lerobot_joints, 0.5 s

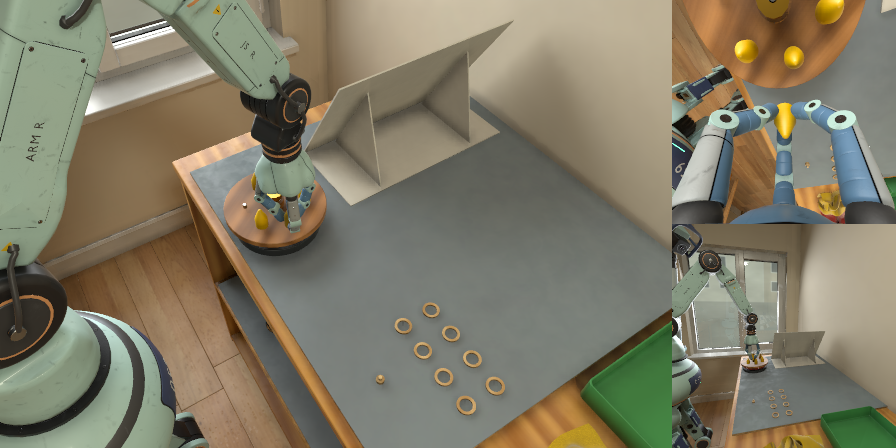R joints -16 26 122 -3 29 64, 396 115 137, 0 -1 -100, 70 -71 0, 17, tips 0 -15 146, 14 9 146, -15 9 146. Torso joints 321. Base. Camera 144 -459 844, 33 56 -76, 85 -52 -1
{"j1.pos": -16.3, "j2.pos": 26.2, "j3.pos": 121.5, "j4.pos": -3.1, "j5.pos": 28.6, "j6.pos": 64.2, "grip.pos": 12, "thumb_x.pos": 0.0, "thumb_y.pos": -15.1, "thumb_z.pos": 145.6, "index_x.pos": 14.4, "index_y.pos": 8.7, "index_z.pos": 146.1, "middle_x.pos": -15.1, "middle_y.pos": 9.1, "middle_z.pos": 146.3, "t1.pos": 321.2, "forward.pos": 0.0, "left.pos": 0.0, "turn_left.pos": 0.0}

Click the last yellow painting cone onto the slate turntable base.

{"j1.pos": -30.9, "j2.pos": 29.2, "j3.pos": 118.5, "j4.pos": -4.1, "j5.pos": 29.0, "j6.pos": 81.4, "grip.pos": 2, "thumb_x.pos": 0.0, "thumb_y.pos": 6.9, "thumb_z.pos": 132.6, "index_x.pos": -15.5, "index_y.pos": -9.1, "index_z.pos": 122.9, "middle_x.pos": 15.1, "middle_y.pos": -8.7, "middle_z.pos": 123.0, "t1.pos": 321.2, "forward.pos": 0.0, "left.pos": 0.0, "turn_left.pos": 0.0}
